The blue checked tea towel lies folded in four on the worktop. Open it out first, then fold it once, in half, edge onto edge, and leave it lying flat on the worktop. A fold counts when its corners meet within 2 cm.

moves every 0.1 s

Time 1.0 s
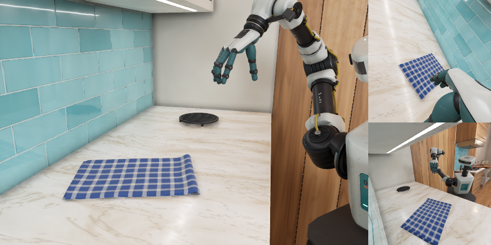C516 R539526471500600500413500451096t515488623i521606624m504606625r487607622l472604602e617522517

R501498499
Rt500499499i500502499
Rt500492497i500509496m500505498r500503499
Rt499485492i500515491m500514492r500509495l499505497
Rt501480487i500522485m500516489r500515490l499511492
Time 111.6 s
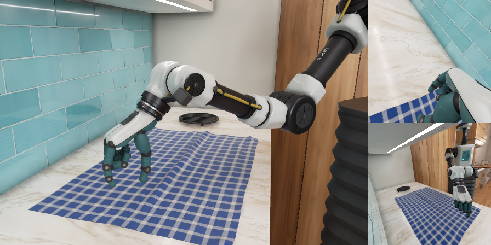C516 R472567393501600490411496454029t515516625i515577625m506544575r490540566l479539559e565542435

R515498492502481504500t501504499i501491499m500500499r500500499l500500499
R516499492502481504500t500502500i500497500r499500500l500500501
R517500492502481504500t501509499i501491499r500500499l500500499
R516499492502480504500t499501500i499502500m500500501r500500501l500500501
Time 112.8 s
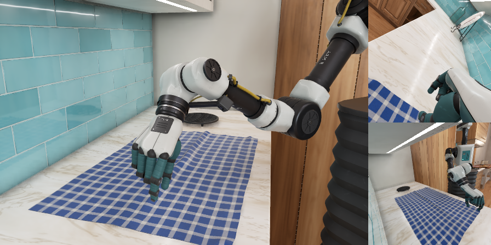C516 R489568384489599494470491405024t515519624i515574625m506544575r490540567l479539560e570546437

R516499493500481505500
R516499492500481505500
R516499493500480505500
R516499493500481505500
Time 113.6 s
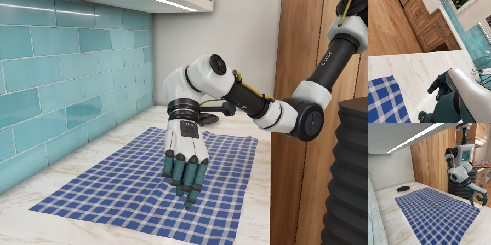C516 R500568378480597484525490404024t515519624i515574625m506544575r490540567l479539560e571547436

R515499493498481505500
R515499494498481506500
R515500494498481506500
R515500494498481505500
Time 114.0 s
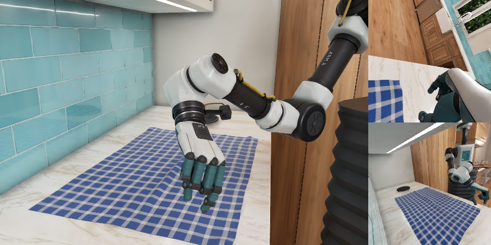C516 R507569375477594475553490416024t515519624i515574625m506544575r490540567l479539560e572547435

R515500493497481505500
R515499493497481505500
R515499494497481505500
R514499494497481505500
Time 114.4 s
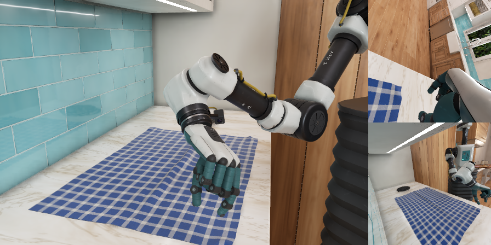C516 R512569372478591465574492433024t515519624i515574625m506544575r490540567l479539560e572546433

R514500495497482505500
R514500494496481505500
R514499494495481505500
R512499495495483505500
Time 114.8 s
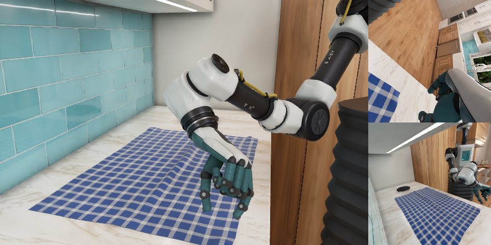C516 R518569370482587455589495456024t515519624i515574625m506544575r490540567l479539560e572545430

R508499496497489503500
R504499498
hold
hold
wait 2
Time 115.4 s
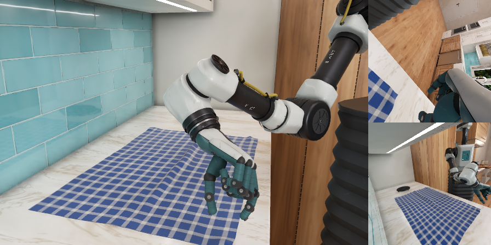C516 R519569369485586451593496465024t515519624i515574625m506544575r490540567l479539560e572544430

hold
R501499500
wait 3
R498509505499501501500
R494519511498502502500
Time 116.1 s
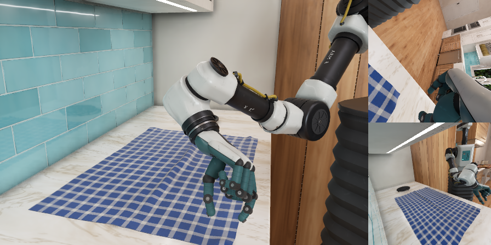C516 R519572370484585450593497464024t515519624i515574625m506544575r490540567l479539560e572545430

R493526513499500501500
R493526510502496501500
R496525505504494500500
R499522501505495500500
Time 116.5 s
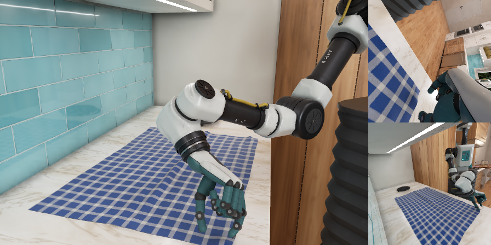C516 R516583374486587452595498468024t515519624i515574625m506544575r490540567l479539560e570545433

R501517499504496500500
R501513500503497500500
R501507500502498500500
hold
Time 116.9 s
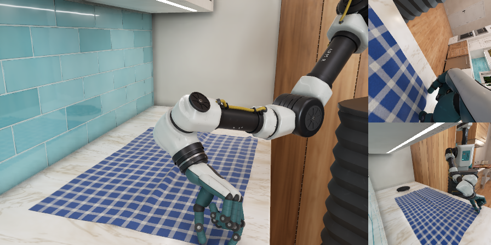C516 R516588374488588455596499472024t514520624i515574625m506544575r490540567l479539560e568543431

Rt501499500
hold
Rt502499501
R501499500
R502496500
R501495501t502499500
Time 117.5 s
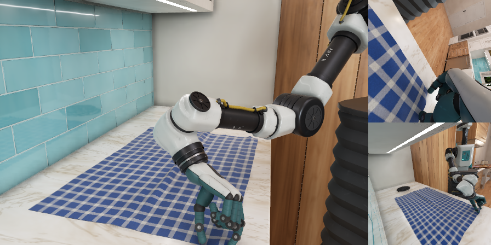C516 R516588374488588455596499472024t514520625i515574625m506544575r490540567l479539560e568542431

R499496502
R498499503t500500499
R499503502t499500500
R501504500
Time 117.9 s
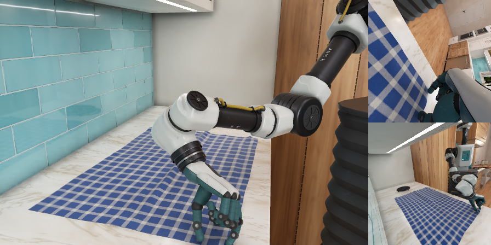C516 R515588375488588455596499472024t515519624i515574625m506544575r490540567l479539560e568542431

hold
R502501499
Rt501499500
hold
Rt501500500
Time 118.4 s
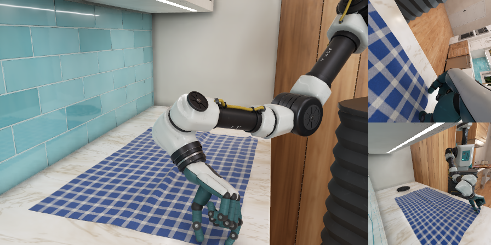C516 R515588375487588455596499472024t514520624i515574625m506544575r490540567l479539560e568542431

R501501499t501509499i501491499m500500498r500500498l500500499
R499501499t502520496i502481496m500500497r500500497l501500497
R499501500t504530491i504472491m500500497r500500497
R498501501t504527491i504474491m500500497r500500497l501500497
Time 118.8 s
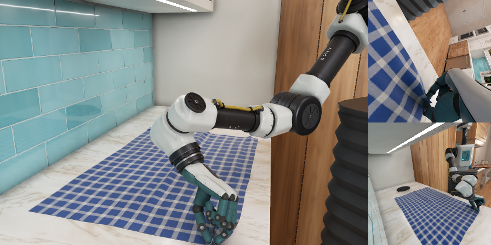C516 R514588375488588455596499472000t516540620i518554620m506543571r490540564l479539557e567542431

R499499500m500500497r500500497l501500497
R499499501i502487495m500500497r500500497
R498499501t502516494i502485494m500500497r500500497l500500498
R497499501t502517493i502484493m500500497r500500497l500500498
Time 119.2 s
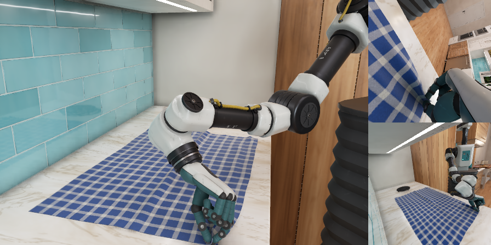C516 R513588375488588455596499472000t516540621i519555622m506544568r490540560l479539554e566541432

R498500501t502519492i502482492m500500497l500500498
R498501501t501518493i500482493m501500497r500501498l500501498
Rt501516494i500484494r500501498
Rt502514495i501486495m500501498l500501499
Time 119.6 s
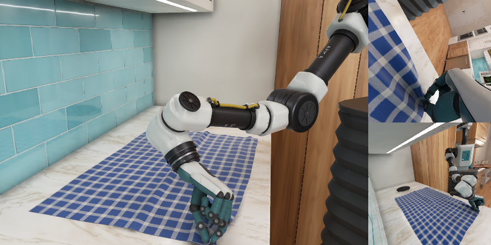C516 R512588376488588455596499472000t514540622i517554623m507544564r490541557l479540552e565540431

Rt501510497i499490497r499501499l500501499
R501500500t502506499i501494499m500501499
Rt501504500i500497500r500501499l500501499
Rt501503500i500499500r500502499
Rt501503500m500500502r500501501l500500501
R500501500t502507498i501495498m500500501
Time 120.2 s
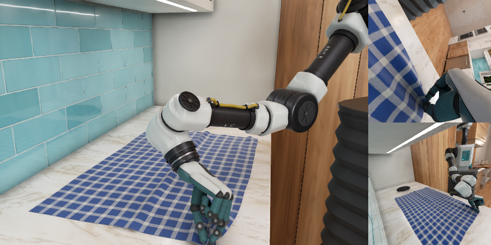C516 R512588376488588455596499472000t514539623i516554624m507545563r490543556l478542551e565540432

R498501500i501494498r500500501
R497501500t502511496i502490497r500501499l501500500
R496501501m500500499
Rl500501499
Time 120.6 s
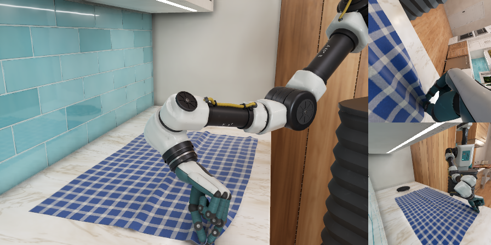C516 R511588376488588454596498472000t514540623i517555625m507545564r490543557l478541552e563539431

R499501501t502511496i502489496
R500497502499502499500
R501492504498504497500
R502484506496505495500t502510497i501491497
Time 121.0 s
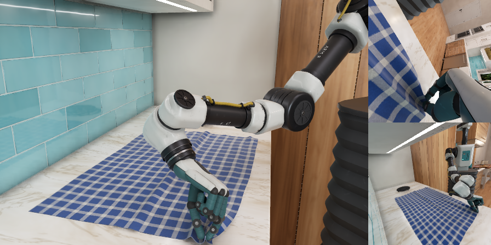C516 R510587377489588454595496470000t515540623i518554625m507545563r490543556l478542551e563539433

R504476508495506493500t501505498i500495498r500500499
R506470513494507491500t501505499i500496499l501499500
R507466516494508489500t501506498i500494498r500499500
R507460520494508487500t502508497i501493497
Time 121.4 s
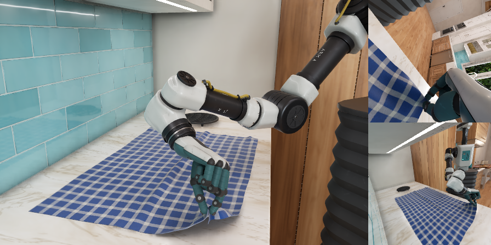C516 R512574382495585447590480460000t514539624i517554625m507545563r490543556l478541551e563543442

R508456523494508486500t502510497i501491497
R507467518496506489500t502511496i502490496r499501500
Rt502512496i502488496
R502496500t502511496i501490496
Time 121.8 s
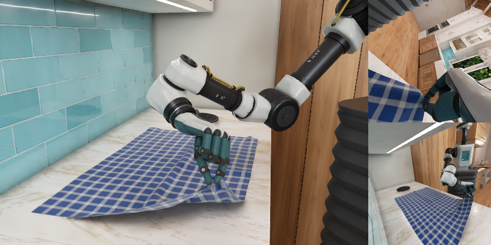C516 R514564388501583444584468455000t514540623i517554625m507545563r490543556l478541551e562545453

Rt501506498i500494498r500500499l500501500
Rt501505499i500496499r501500500
R502498500m500500501r500500501l500500501
hold
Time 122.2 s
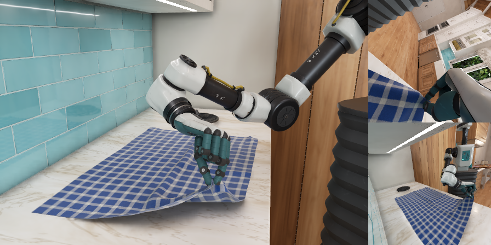C516 R514564388502583444584468455000t514540624i516555625m507545563r490543557l478542551e562545453

Ri501495498m500500502r500499501l501499501
Ri501494498
hold
R502494503500500498500
R505478515500502493500
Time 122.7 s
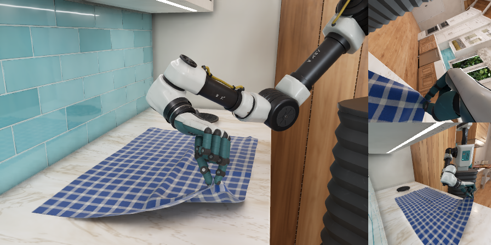C516 R514563388502582444583467455000t514540624i517555625m507545565r490542558l479541552e562545454

R509463529500504487500
R512456538501505484500t502506498
R514457541503504482500t502508497i501492497m500500499
R515459542505503482500t502509497i501491497r500501499
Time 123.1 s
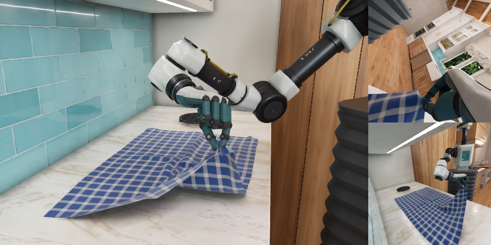C516 R519548402515582445572453450000t514540624i517555625m507545565r490542558l479541552e559542471

R515463543506503482500t502511497i501490496m500500498l500501499
R516466546508503482500t502512496i502488495
R517470548509502481500t502513495i502487495r499500499
R517475549510502482500t503513495
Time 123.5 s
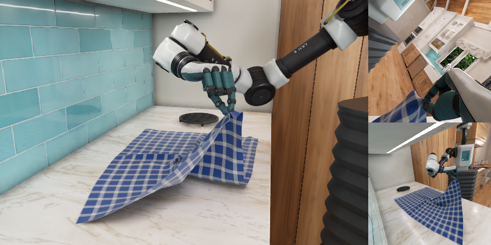C516 R525535421533581452557442442000t514540624i516554625m507545563r490543557l478542551e558533492

R517479549511502482500
R516484548512502482500
R516488548513502483500
R516493546513502484500
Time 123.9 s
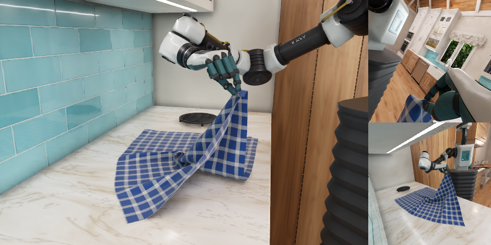C516 R531529439549578462543440432000t514540624i516554625m507545563r489543556l478542551e561520512

R516496545513501484500
R515499544513501484500
R514503545514501484500
R514507544514501484500
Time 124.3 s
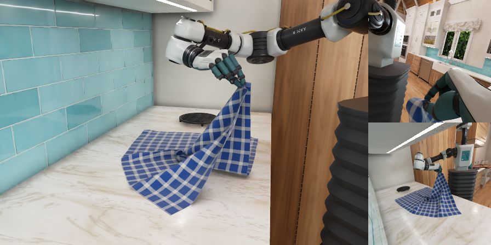C516 R539528460567570476526447419000t514541624i516554625m507545563r489543556l478542551e567505526

R515510545514501485500
R516514547514501485500
R517518548514501486500
R517524549512501488500
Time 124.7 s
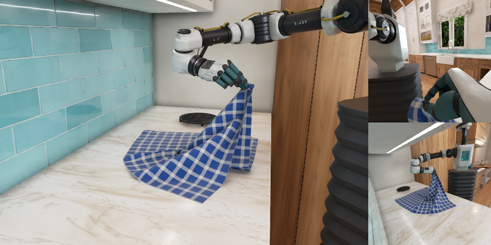C516 R544532477579560485516457411000t514541624i516554625m507545563r489543556l478542551e569489531

R517527548508501492500
R517530546503502497500
R517532543499502502500
R516532538495502508500
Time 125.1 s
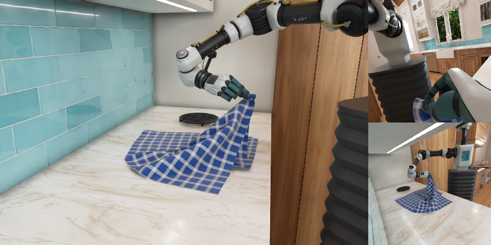C516 R551546499584553487509464407000t514541624i516554625m507545563r489543556l478542551e567482530

R515531534491501512500
R513527529489500515500
R512525524488500516500
R511523521489499517500
